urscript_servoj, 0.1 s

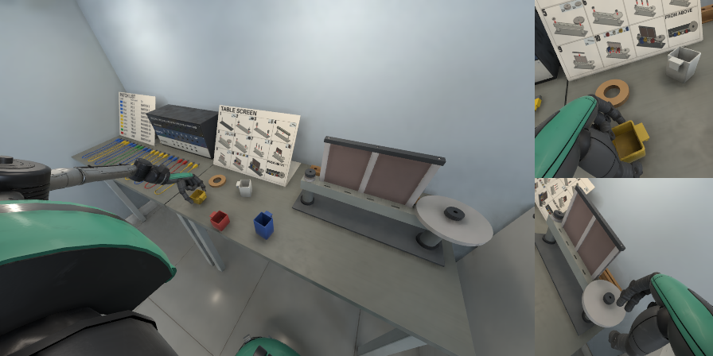R joints 82 82 -64 121 89 -53 5, 494 -242 283, 14 9 -98, 82 55 17, 35, tips 15 22 125, 24 72 126, 6 72 125, -10 40 66, -21 39 59. L joints 49 89 -79 62 160 -44 -51, 401 603 31, -1 -41 -91, -99 -11 6, 39, tips 15 -10 125, 15 -84 126, 6 -44 74, -10 -40 66, -21 -39 60. Torso joints 230. Base. Head 32 34. Camera 137 47 549, 62 44 -65, 53 -85 -7
servoj([1.4350, 1.4390, -1.1254, 2.1091, 1.5546, -0.9192, 0.0952]) # right
rq_move(161) # right
set_thumb([0.015, 0.022, 0.125]) # right
set_index([0.024, 0.072, 0.126]) # right
set_middle([0.006, 0.072, 0.125]) # right
set_ring([-0.010, 0.040, 0.066]) # right
set_little([-0.021, 0.039, 0.059]) # right
servoj([0.8503, 1.5495, -1.3804, 1.0890, 2.7960, -0.7627, -0.8960]) # left
rq_move(152) # left
set_thumb([0.015, -0.010, 0.125]) # left
set_index([0.015, -0.084, 0.126]) # left
set_middle([0.006, -0.044, 0.074]) # left
set_ring([-0.010, -0.040, 0.066]) # left
set_little([-0.021, -0.039, 0.060]) # left
set_torso([0.230])
set_base([0.000, 0.000, 0.0000])
set_head([0.5602, 0.5946])

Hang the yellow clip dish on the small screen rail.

set_middle([0.006, 0.071, 0.125]) # right
rq_move(167) # left
set_thumb([0.015, -0.014, 0.125]) # left
set_index([0.015, -0.080, 0.126]) # left
set_little([-0.020, -0.039, 0.060]) # left
